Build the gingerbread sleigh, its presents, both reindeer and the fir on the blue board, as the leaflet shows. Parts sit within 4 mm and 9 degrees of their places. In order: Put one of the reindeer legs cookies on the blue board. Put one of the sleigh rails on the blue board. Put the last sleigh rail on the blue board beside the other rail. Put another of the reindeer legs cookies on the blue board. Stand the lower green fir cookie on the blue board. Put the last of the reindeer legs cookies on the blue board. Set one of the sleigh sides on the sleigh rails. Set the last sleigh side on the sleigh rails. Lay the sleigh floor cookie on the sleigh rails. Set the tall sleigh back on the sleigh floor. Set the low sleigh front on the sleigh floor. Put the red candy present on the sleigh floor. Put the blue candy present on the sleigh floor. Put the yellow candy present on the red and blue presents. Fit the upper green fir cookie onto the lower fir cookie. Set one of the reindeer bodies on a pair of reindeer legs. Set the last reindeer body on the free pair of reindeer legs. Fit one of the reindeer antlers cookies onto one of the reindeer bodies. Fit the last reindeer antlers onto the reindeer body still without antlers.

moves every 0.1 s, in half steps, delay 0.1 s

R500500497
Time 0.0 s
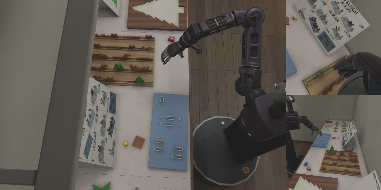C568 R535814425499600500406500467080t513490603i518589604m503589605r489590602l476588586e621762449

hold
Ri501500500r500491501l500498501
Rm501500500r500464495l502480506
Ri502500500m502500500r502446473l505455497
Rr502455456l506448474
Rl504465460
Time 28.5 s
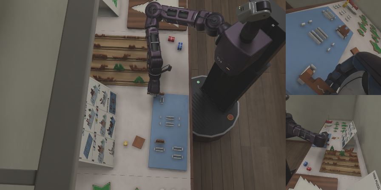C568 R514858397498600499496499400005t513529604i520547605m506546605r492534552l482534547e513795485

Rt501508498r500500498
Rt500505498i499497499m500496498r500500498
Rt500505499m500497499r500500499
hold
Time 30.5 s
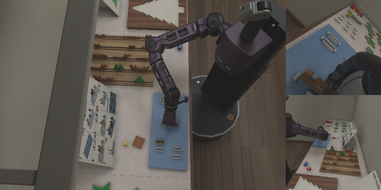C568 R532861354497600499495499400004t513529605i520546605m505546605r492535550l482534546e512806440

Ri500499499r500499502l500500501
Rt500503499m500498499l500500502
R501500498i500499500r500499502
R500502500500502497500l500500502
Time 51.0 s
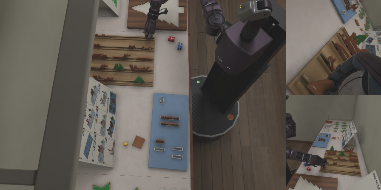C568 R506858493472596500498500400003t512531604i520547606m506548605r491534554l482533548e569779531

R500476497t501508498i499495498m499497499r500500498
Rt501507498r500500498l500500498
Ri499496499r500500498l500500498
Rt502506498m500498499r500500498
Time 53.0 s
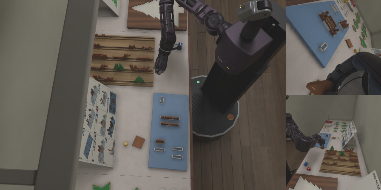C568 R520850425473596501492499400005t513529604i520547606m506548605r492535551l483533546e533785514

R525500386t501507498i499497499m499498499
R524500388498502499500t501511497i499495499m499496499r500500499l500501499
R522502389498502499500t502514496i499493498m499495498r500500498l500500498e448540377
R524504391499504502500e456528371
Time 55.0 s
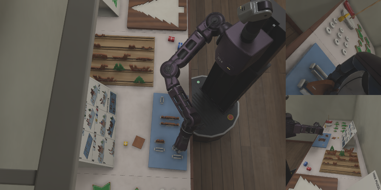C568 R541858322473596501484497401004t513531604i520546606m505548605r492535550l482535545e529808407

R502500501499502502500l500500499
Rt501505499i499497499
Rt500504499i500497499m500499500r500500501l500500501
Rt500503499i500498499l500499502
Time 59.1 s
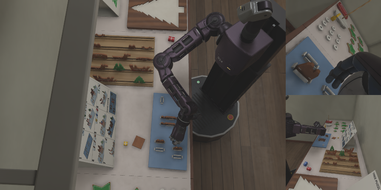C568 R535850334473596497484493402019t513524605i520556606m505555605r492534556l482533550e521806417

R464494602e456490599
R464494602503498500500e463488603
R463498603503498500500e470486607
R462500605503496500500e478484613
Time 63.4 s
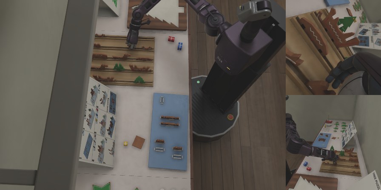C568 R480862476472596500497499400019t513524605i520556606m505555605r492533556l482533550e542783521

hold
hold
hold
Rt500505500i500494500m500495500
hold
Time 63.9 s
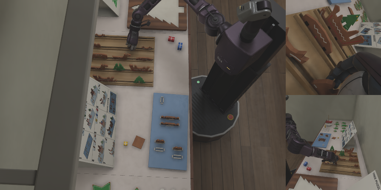C568 R480864476472596500497499400019t513524605i520555606m505555605r492533556l482533550e541784520

Rt500505500i500493500m500495500
Rt500501500i500498500m500499500
Rt500506498i499496499m500497499r500500499
Rt500502500i500499499m500498500
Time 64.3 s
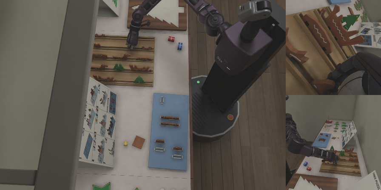C568 R480864476472596500497499400008t513529605i520549606m505550605r492533556l482533550e541784520

R503492497t501506498i499495498m500497499
R503478497t501512496i499492498m500495498r500500498l500500498
R501464498t502517493i498490497m499493496r500500497
R501452498t502515494i498491497l501500498
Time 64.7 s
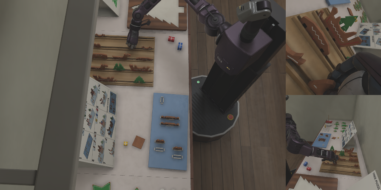C568 R481861476472596500497499400004t513531604i520547605m506548605r492533554l482533549e542783521

R501456498t502514495m499494497r500500498l501500498
R501476498t502513496i498492497r500500498
Rt502512496m500495498r500500498l500500498
Rt502511496i499493497r500500498l500500498
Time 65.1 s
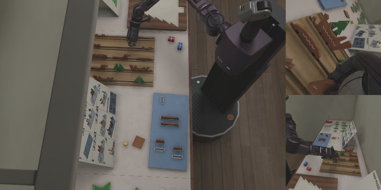C568 R481854476472596500497500400003t512531604i520547605m505548604r492533551l483533547e545781522

Rt502510497i499494498m500496499r500500498
R508488485t501508497i499495498m500497499r500501498l500500498
R516470463t501507498l500501498
R528460434500502500500t501506498i499496499m500498499l500501499
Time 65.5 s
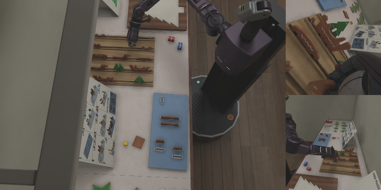C568 R481853474472596500497499400004t512531604i520547605m505548605r492534549l482533544e545781523

R536460407r499501499
R541464392498502499500t501506498
R541470389t501505498r499501500
R539476391498502499500l500500501
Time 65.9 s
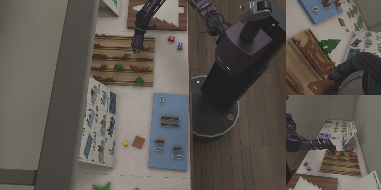C568 R489845456472596500496499400004t512531604i520547606m505549605r491535548l482534544e544779522

R540482387498502499500t501505499r500500501
R540484384498502499500t502507498m500497499
R542484385498502499500t502510497i499495498m500496498r500501500
R540484387498502499500t502509497r500501499l500501499e435522443
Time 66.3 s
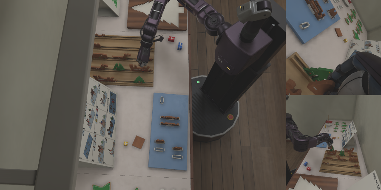C568 R497841433473596500495499400004t512530604i520547606m505548605r491535549l482534544e535782516

R539486391498502499500t501508498m500497499e434516432
R539488391497502500500
R538492390497502500500r500500499
R538494390498504499500t501507498
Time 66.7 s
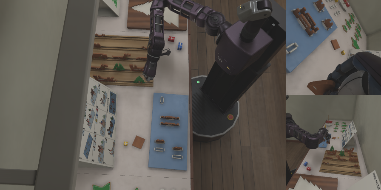C568 R505839410473596499494498400004t512531604i520547606m505548605r491536548l482535544e522787502

R536496388t501506498i500496499m500498499
R536496388498502499500t501504499i500497499r500500501l501499501
R540496387t501503499i500498499m500499499r500499502l501499502e465514379
R542496385497502500500r500499503
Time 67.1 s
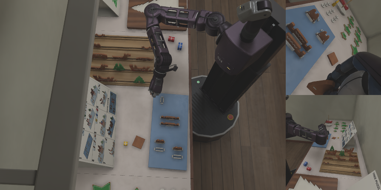C568 R512838388475597500492497400004t512530604i520547606m505548605r491536548l482535544e511792479

R543498384t501502500m500499500r500499503l500499502
R540500387t501505499l500499502
R539502388497502500500t501508498i499496499m500497499l500500501
R541506389t501507498i499497499r500501499l500501499
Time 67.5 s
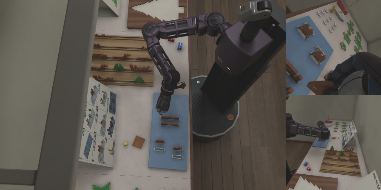C568 R520838364475597499491497400005t513530605i520547605m505549605r492534551l482533546e507795453

R542510391497502500500t501505498e526508385
R541514389t501504499i499497499m500498499r500500499
R539514388497502500500t501503499r500499501l501499501
R542520391t501504499
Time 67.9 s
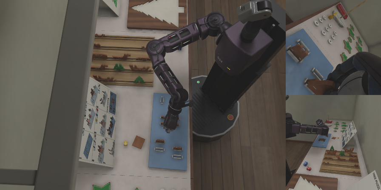C568 R528840341475597499489496401005t513530605i520547605m506548605r492535550l482534545e512798429

R542526394
R541538398497502500500
R535552405
R526562425
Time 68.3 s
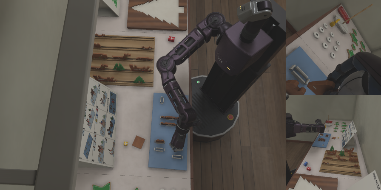C568 R536847319476597498488495401005t513530605i520547605m506548605r492534551l482533546e525801409

R515564455e550524461
R507550482
R501526496
hold
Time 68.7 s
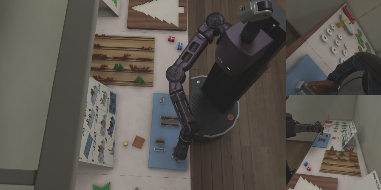C568 R539858311476597498487495401005t513530605i520547605m506548605r492534551l482533546e536806399

Ri500498500m500499500r500500501l500500501
R502500501
hold
Rt500503499
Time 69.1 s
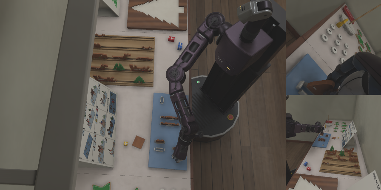C568 R539858310475597498488494401005t513530605i520547606m506549605r492534552l482533547e536806399

R502500504
Rr500500501
Rt501502499l500500501
hold
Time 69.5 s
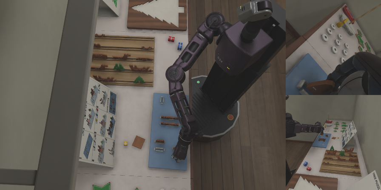C568 R539858311475597498488494401005t513530605i520547606m506549605r492534553l482533547e536807400

hold
R503500503499502502500
R504500501497504503500t500505499
R504502501496504502500t501506499i499497499m499498499r500500499l500500499
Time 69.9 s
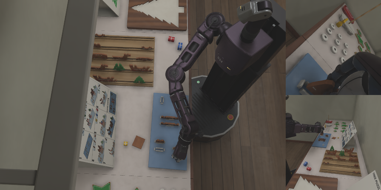C568 R539859311475597497487494401005t513529604i520547606m506548605r492534553l482533548e536807400

R506502500496504502500t501507499
R504506501496504502500t501505499r500500498l500500498
R504510501t501504499i500498499
R502516501t500503499m500499499l501500500
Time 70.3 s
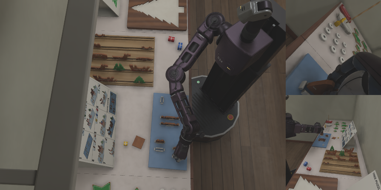C568 R540860311474596495484491402005t513530605i520547606m505548605r492534552l482533547e536808400

R502516501r500500501
R502512501t500503499
Rm500499500l500500501
Rr500500501
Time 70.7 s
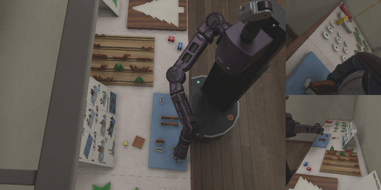C568 R540862311474596495484491402005t512530605i520547606m505549605r492534552l482533547e537810400

Rt501504499
Rt501503499
Rt500501500i500499500
Rt500499500i500501500m500501500r500500499
Rt500496500i500503500m500503500
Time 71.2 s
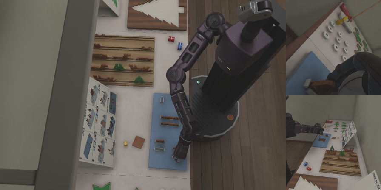C568 R540862311474596495484491402006t512530605i521547606m505549605r492534553l482533548e537810400

Rt500495500i500505500m500506500
Rt500494500i500508500m500506500r500500501l500500501
Rt500496500m500504500r500500502
Ri499504500
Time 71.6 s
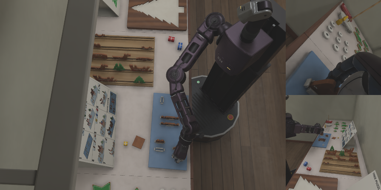C568 R540863311474596495484491402017t512524605i521553606m505554605r492534553l482533548e537810400

Rr500500502l500500501
hold
R503494500i500499500
R502474501
R502452504
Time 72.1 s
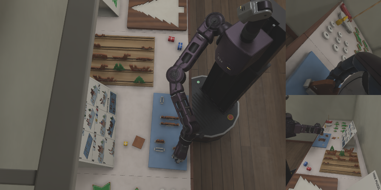C568 R540862311474596495484491402019t512523604i520555606m505555605r492534555l482533549e537810400

R497446513
R485454527l501500501
R467468553501498498500e445480548
R450476579501498496500
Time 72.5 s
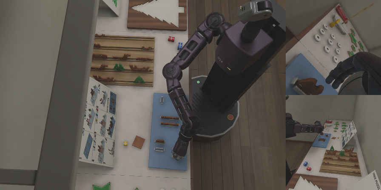C568 R538852315474596495484491402019t512523605i520555606m505555605r492534555l482533550e532806403

R440482596502496494500
R439484601502496494500
R440486599502496494500
R440490596502498491500e452484604
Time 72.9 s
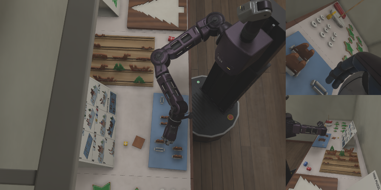C568 R525848334477597495486492401019t512523605i520555606m505555605r492534555l483533550e518804420

R439492598504498493500e460480603
R436492598502496494500e468478607
R436492601502496494500
R439494601502496494500
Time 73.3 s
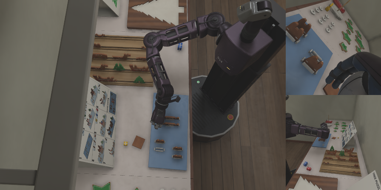C568 R512847354482598496488493401019t512523605i520555606m505555605r492534555l483533550e509800442

R442492600502498494500
R442492600502498494500
R441492598502496494500
R441494595502496494500
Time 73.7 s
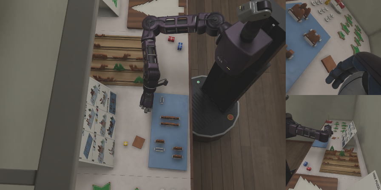C568 R500845375486599497490495401019t512523605i520555606m505555605r492534555l483533550e508796464

R439494598502498494500
R437492599502498494500e519478575
R440492602502496494500e522478569
R442494600502496494500
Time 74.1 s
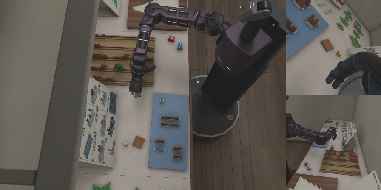C568 R487844395490599497492497400019t512523605i520555606m505555605r492534555l483533550e511792480

R443498602502496494500
R443500599502496494500
R441498598502496494500
R440498593502496494500
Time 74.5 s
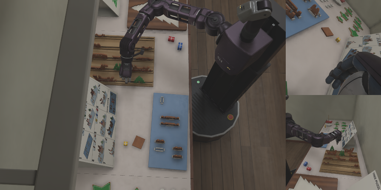C568 R475843417495600498495498400019t512523605i520555606m505555605r492534555l483533550e515790491

R440502593502498494500
R441508589502498494500
R454518571
R472522544501498498500
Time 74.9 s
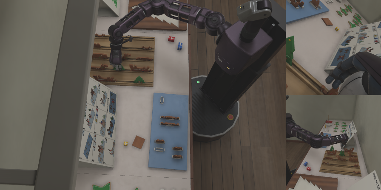C568 R462844436499600499496499400019t512523605i520555606m505555605r492534555l483533550e517791493

R489516519
hold
R501500498
hold
R501502498
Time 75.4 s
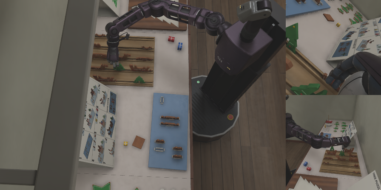C568 R460847440500600499497499400019t512523605i520555606m505555605r492534555l483533550e516793492

R501516498
R504532498e494506492
R504542498
R504544498
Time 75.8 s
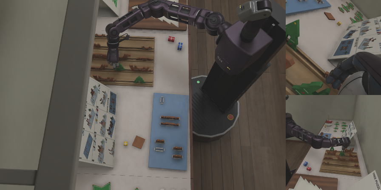C568 R460851440500600499497499400019t512523605i520555606m505555605r492534555l483533550e516793491

R506540500
R504530501
R503516500
hold
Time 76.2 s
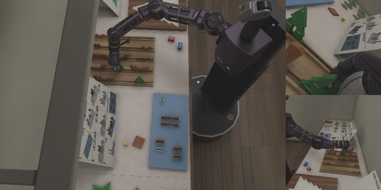C568 R460859440499600499497499400019t512523605i520555606m505555605r492534555l483533550e516796490

hold
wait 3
R503496497
hold
hold
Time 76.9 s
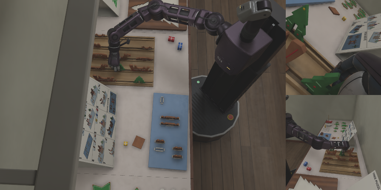C568 R460860440499600499497499400019t512523605i520555606m505555605r492534555l483533550e516797489

hold
Rt500505500i500493500m500495500
hold
Rt500505500m500495500
Rt500505500m500496500
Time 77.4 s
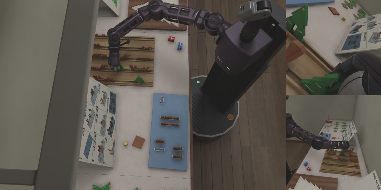C568 R460860439499600499497499400010t512527605i520549606m505551605r492534555l483533550e516797489

Rt501505499i500497499m500498499l500500499
Rt501511496i499494497m500495497r500500498l500500498
Rt502516494i498489496m500493497
Rt501513495i498491497m500494498r500500497l500500498
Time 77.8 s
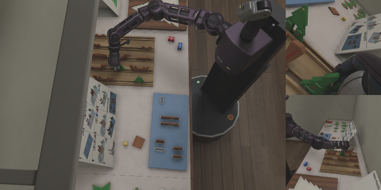C568 R460860439499600499497499400004t513531604i520547605m505548604r492534554l482533549e516797489

R503490500t502514495i498490497m500494498l500500498
R503478500r500500498
R501462498t502513495i498492497m500495498r500500498l501500498
R501452498t501511496i499493497m499497498r500500498
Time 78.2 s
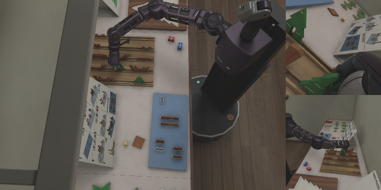C568 R460857439499600499497499400003t512531604i520546606m506547604r492534552l482533547e516796490

R503456500t501508497i499495498m499498499r500500498l500500498
R503476500t501507498r500500498l500500498
R503492500501498498500r500500498
Rt502508497l500501498
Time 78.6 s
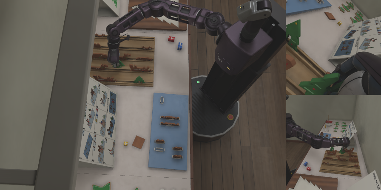C568 R460850440499600499497499400004t512530604i520546605m505548605r492534549l482533545e516793492

R501500498500500500500t502509497r500501499
R508484494500504500500
R519458487500512500500m500496498r499501499l500501499
R531442477500522500500t502510497i499494498r499501499
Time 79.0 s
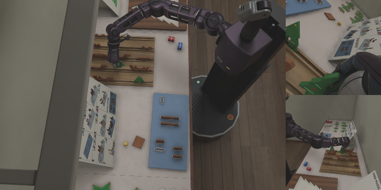C568 R461848439500600500496500400004t512530604i520546605m505548605r492535548l482534543e516793492

R543446469499532502500
R551460462499538502500r500501499
R554470459499542502500
R554478459498542499500
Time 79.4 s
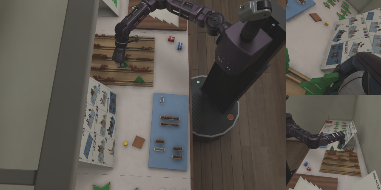C568 R469839432499600500473499404004t512531604i520546606m505548604r491535547l482535542e521787500

R554484459498540499500
R554488459497540500500t502509497m500497499
R555492458497542500500
R557494459498542499500
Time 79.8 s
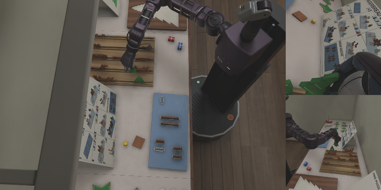C568 R480836424498600499446498416004t512530604i520546606m505548605r492536547l482535542e523786503

R554496459498542499500t502508498i498495498
R550498461500540500500e480504472
R550502461499542502500t501507498e475504462
R554504459499542502500i499495498m500498499
